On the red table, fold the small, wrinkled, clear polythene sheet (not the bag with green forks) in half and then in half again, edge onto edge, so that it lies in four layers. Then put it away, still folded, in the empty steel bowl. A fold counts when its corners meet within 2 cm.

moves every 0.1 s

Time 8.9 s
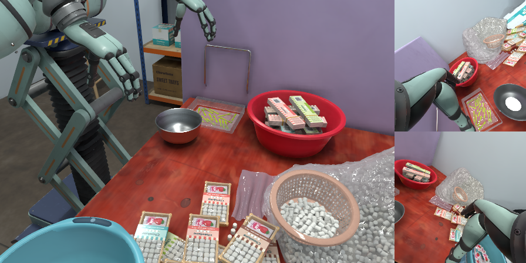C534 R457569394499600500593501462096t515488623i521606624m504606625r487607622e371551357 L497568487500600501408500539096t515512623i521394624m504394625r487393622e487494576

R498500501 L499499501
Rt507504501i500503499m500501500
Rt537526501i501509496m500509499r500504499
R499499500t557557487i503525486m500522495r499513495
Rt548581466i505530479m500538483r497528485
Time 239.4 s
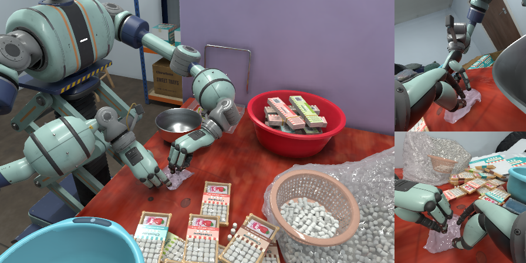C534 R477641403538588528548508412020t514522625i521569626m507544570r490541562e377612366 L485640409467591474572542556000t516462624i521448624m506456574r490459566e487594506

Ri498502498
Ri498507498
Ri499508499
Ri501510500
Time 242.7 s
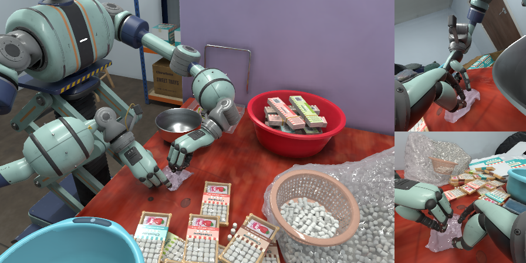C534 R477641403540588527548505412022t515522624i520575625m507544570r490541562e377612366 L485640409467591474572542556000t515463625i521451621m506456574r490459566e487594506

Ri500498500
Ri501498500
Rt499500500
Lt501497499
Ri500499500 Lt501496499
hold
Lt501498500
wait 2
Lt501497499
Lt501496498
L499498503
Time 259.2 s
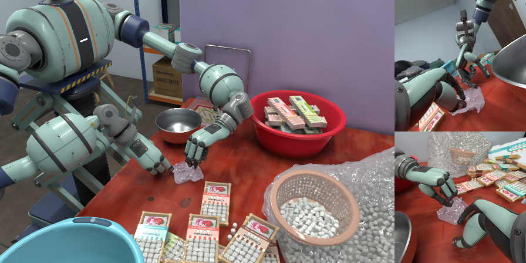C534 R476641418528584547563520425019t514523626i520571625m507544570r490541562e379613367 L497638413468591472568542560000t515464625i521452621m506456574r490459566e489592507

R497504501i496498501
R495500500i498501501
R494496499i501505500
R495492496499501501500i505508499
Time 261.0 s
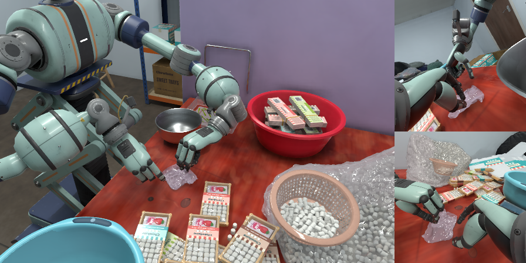C534 R473636404537588529550508414020t514523626i521573625m507544570r490541562e375609364 L491638410467591473569542558000t515464625i521452621m506456574r490459566e487593506

hold
hold
R500500500 L497499502
R505500499500501500500
R510501498500502500500
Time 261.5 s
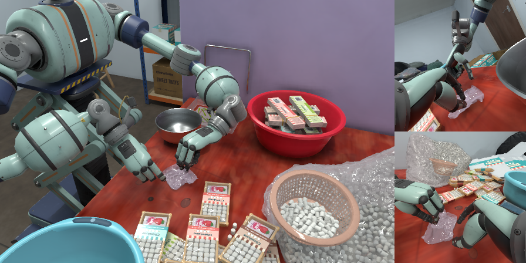C534 R473636403537588529549508413020t514523626i521573625m507544570r490541562e376609364 L491638410468591473569542558000t515464625i521452621m506456574r490459566e487593506

R513501498501503500500
R513501498501503500500
R511502498
R508504499500502500500e512504504
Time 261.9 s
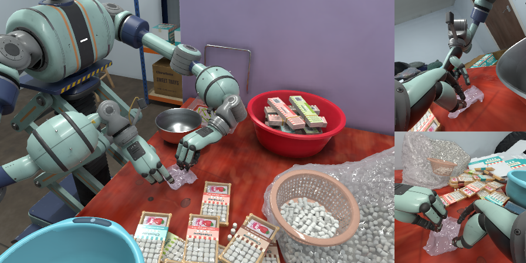C534 R479637402537588528546509412020t514523626i521573625m507544570r490541562e381612366 L491638410467591473569542558000t515464625i521452621m506456574r490459566e487593506

R504505500
R501506501
R500507501
R500506501
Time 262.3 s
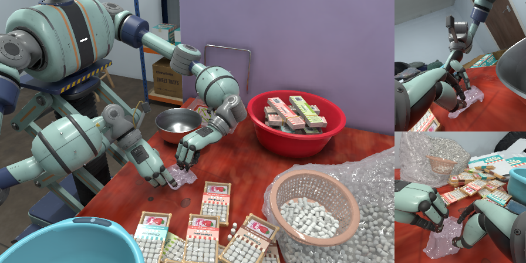C534 R481640402538588528545509411020t514523626i521573625m507544570r490541562e382613367 L491638410467591473569542558000t515464625i521452621m506456574r490459566e487593506

hold
R499501501
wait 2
R499499500
hold
R499500500
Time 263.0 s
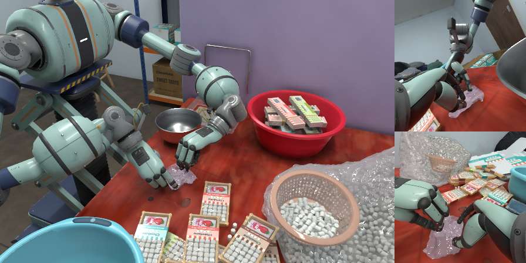C534 R481641402538588528545509411020t514523626i521573625m507544570r490541562e381613367 L491638410467591473569542558000t515464625i521452621m506456574r490459566e487593506

R499503500
R499505500
R499507500500500500500
R499508501i499499500
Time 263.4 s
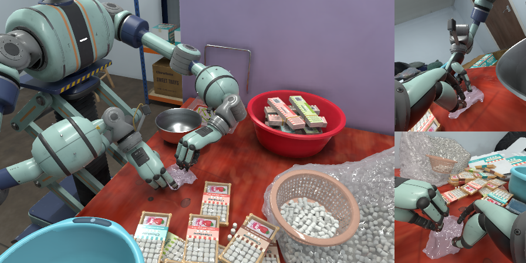C534 R481642402538588528545509411020t515523625i522573625m507544570r490541562e381613367 L491638410468591473569542558000t515464625i521452621m506456574r490459566e487593506

R499508501
Ri498499501
hold
Ri497500501
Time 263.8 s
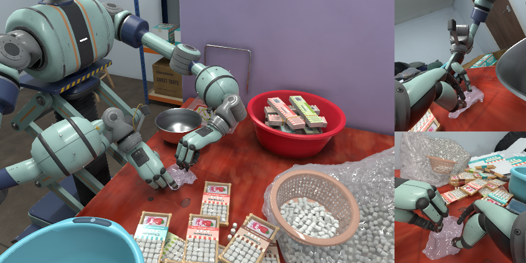C534 R481641402539588528545508411021t515522626i521571626m507544570r490541562e381613367 L491638410468591473569542558000t515464625i521452621m506456574r490459566e487593506

hold
hold
Ri501503499 L498499504500501500500
Ri502505499 L498499506500502500500
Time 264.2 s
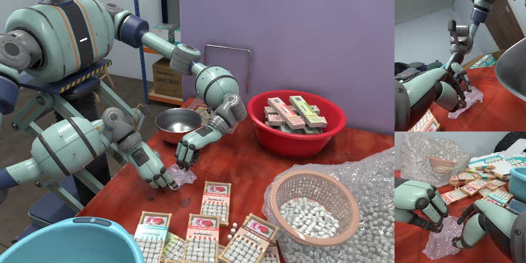C534 R481641402540588527545507411020t515522626i520571626m507544570r490541562e381613367 L491638410467591473570542558000t515464625i521452621m506456574r490459566e487593506

Ri503506499 L498500507500502500500
Ri502505499 L498500507500502500500
Ri501503500 L499500507500502500500
Ri498498501 L499499506500502500500
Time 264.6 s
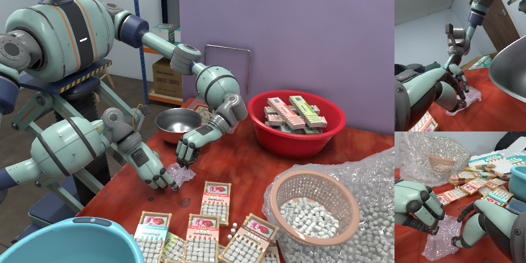C534 R481642402538588528545509411022t517523625i523577624m507544570r490541562e380613367 L491638412466591474571542556000t515464625i521452621m506456574r490459566e488593507

Ri498496501 L499499507500502500500
Ri497493501 L498499507500502499500
Ri496493501 L498500507500502499500
Ri495492501 L498500506500502500500
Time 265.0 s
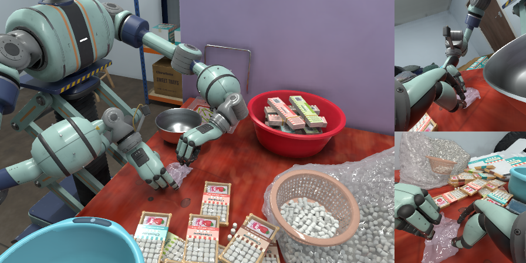C534 R481641402540588527545507411022t515522626i521574626m507544570r490541562e381613367 L491638415466591475574542553000t515464625i521452621m506456574r490459566e488593508

Ri496490499 L499499506500502500500
Ri497490498 L498499506500502500500
Ri498495498
Ri500500498 L497499503
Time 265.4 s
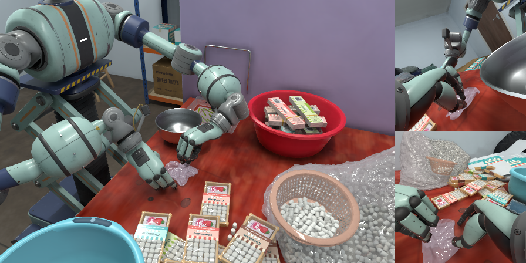C534 R481641402540588527545507411018t515524625i519569625m507544570r490541562e381613367 L491638416465591476575542551000t515464625i521452621m506456574r490459566e489593508

Ri502504499
Ri504506499
Ri505507500
Ri505506501
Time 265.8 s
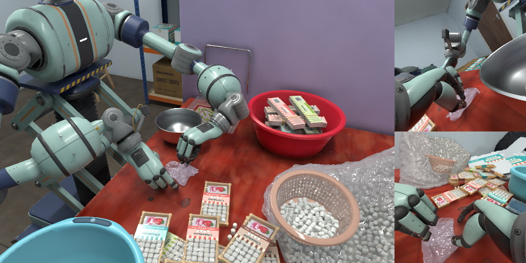C534 R481642402539588528545509411019t517526625i524576624m507544570r490541562e380613367 L491638416465591476575542551000t515464625i521452621m506456574r490459566e489594508

Ri499499501 L499500501
R500500500500500500500i497496501 L498499502
Ri496495500
Ri495493500
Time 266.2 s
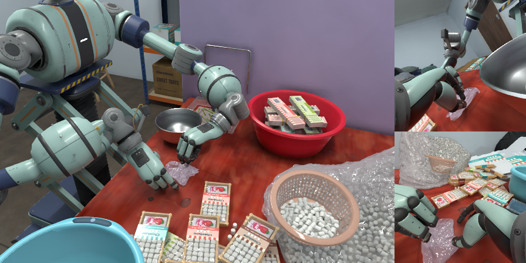C534 R481641402539588528545509411020t515523625i522574625m507544570r490541562e380613367 L491638416465591476575542551000t515464625i521452621m506456574r490459566e489594508

Ri495492500
Ri497493500
hold
Ri502501499
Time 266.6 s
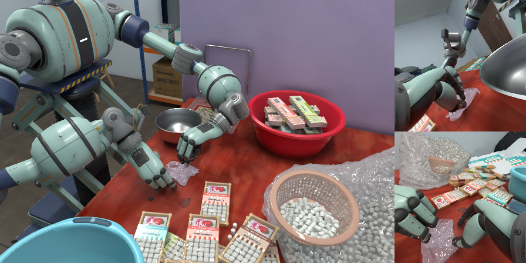C534 R481641402539588528545508411017t514523626i518568626m507544570r490541562e380613367 L491638416465591476575542551000t515464625i521452621m506456574r490459566e489594508

R498501503497499499500i505506499
R498500504492498496500i505507499
R498499504488498494500
R498499503487498493500i499501501
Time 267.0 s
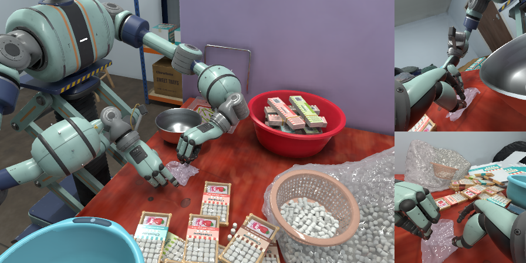C534 R481641402543588520547497412020t515524625i523574624m507544570r490541562e380614368 L491638416465591476575542551000t515464625i521452621m506456574r490459566e489594508

R498500503487498493500i498498501
R498500503487498493500
R499501503491499495500
hold
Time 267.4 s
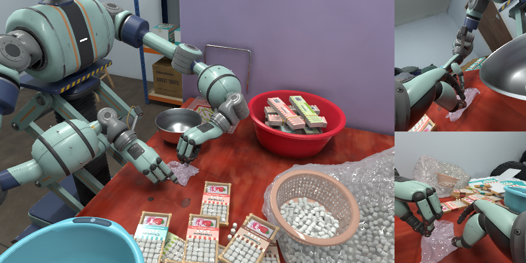C534 R481640403551586507548478415019t515524625i521572625m507544570r490541562e379616369 L491638416465591476575542551000t515464625i521452621m506456574r490459566e489594508

hold
hold
R499502500
hold
R499501500
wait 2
R497502502499500500500 L497499500
R495502505498501500500 L496498499500499500500
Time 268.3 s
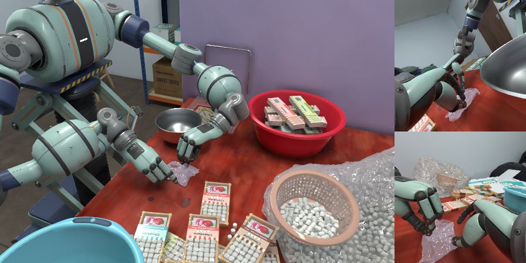C534 R480640403552585506548477415018t516525625i521572625m507544570r490541562e379616369 L491638416465591476575542551000t515464625i521452621m506456574r490459566e488594508

R494502506 L496498498
R493501507 L496499499500499500500
R492501507 L495499498
R492501508 L495499498500499500500
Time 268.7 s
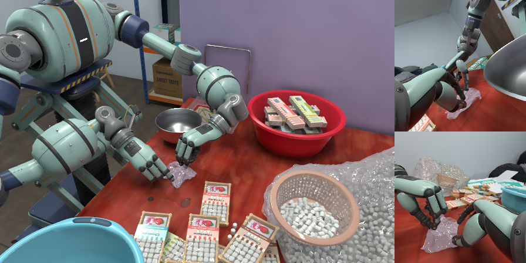C534 R478640405552585505547476415017t516526625i521572625m507544570r490541562e379618370 L490638414465590475574543552000t515464625i521452621m506456574r490459566e488594507

R493501508 L495498498
R494501508 L495498499500499499500
R494501508 L495499498
R494501508 L494499498500499500500
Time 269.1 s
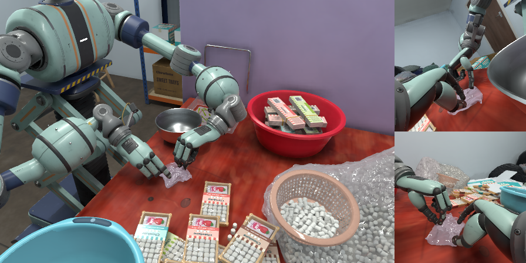C534 R476640408552585505547476415017t516526625i521572625m507544570r490541562e379619371 L489638413466591475573542553000t515464625i521452621m506456574r490459566e488594506

R495501507 L493499498500499500500
R496501507 L494499498500499500500
R497501506
L496498501
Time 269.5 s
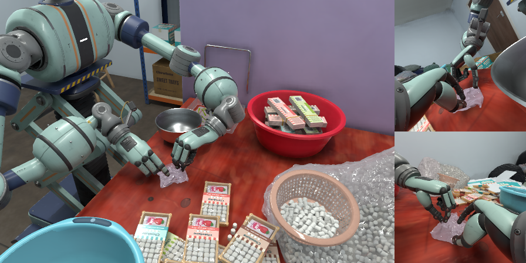C534 R475640410552585505547476415016t516527625i521572625m507544570r490541562e379621372 L488638411466590475573543554000t515464625i521452621m506456574r490459566e487594506

hold
hold
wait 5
R497493499
R495484498500499501500
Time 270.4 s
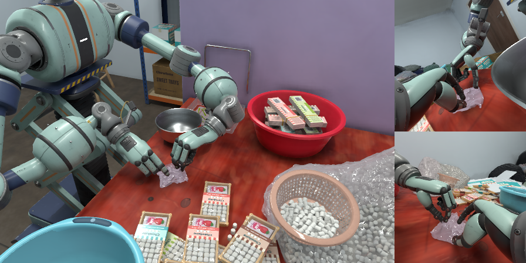C534 R474639410551586505547476415018t515525625i521572625m507544570r490541562e379620372 L488638411466590475573543554000t515464625i521452621m506456574r490459566e487594506

R495482495499496501500e501485490 L497498503
R496486494499492502500
R498490492498488504500
R499493492497484505500
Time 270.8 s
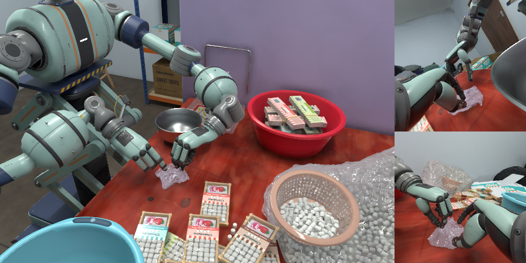C534 R473633408548588509557477421020t514523625i521572625m507544570r490541562e376612366 L487638411466590475573543554000t515464625i521452621m506456574r490459566e487594506

R500495491497483506500
R500496490497483506500
R500496491497482506500
R499496491497482505500
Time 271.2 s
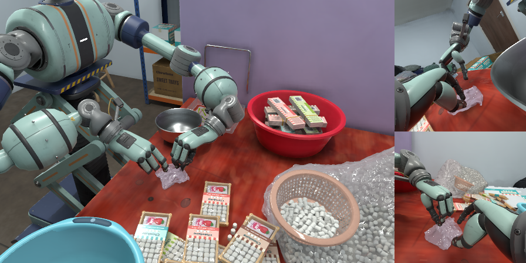C534 R473632404536592515577480440020t514523625i521572625m507544570r490541562e369601361 L487638411466590475573543554000t515464625i521452621m506456574r490459566e487594506

R499496491498482505500
R500496490498483506500
R500496490497483506500
R500497491497482506500 L498499502
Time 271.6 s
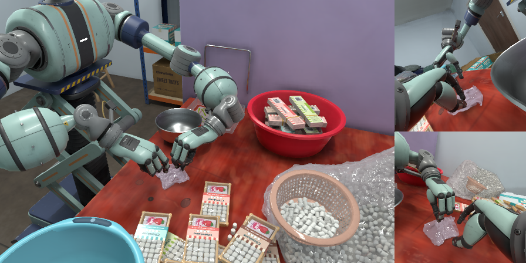C534 R473631400524595519592485463020t514523625i521572625m507544570r490541562e365592358 L487638411466590475573543554000t515464625i521452621m506456574r490459566e487594506

R499497491497482506500
R499496491497483506500
R500496492497483505500
R501497492497482505500
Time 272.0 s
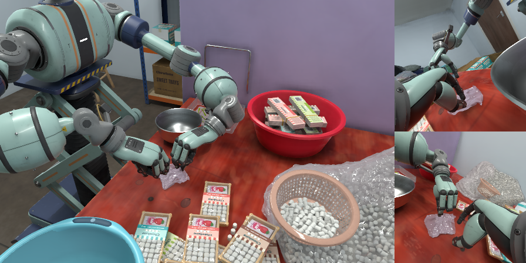C534 R473630396510598519599492488020t514523625i521572625m507544570r490541562e365587357 L487638411466590474573543554000t515464625i521452621m506456574r490459566e487594506

R502498492497483506500
R502497492497483506500
R502497492497482504500e521502500
R503498492498482502500
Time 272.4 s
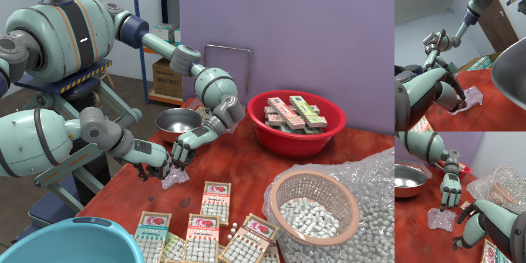C534 R474629392498599516599499515020t514523625i521572625m507544570r490541562e370587356 L487638411466590475573543554000t515464625i521452621m506456574r490459566e487594506

R504498492498482500500
R504498493497481499500
R505499493497481499500
R506499492498482499500
